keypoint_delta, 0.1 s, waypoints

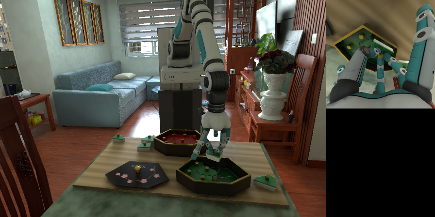R 173 397 719, 0 100 0, 84 0 -54, 11, tips 0 -13 147, 102 -33 137, 8 11 147, -8 11 147, -107 -35 134. Base. Camera 514, -1 31 95, 100 5 0

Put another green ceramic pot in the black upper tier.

R500513500508500493490500505t500504498i500500500m497498498r503497498l499500500 B500500500
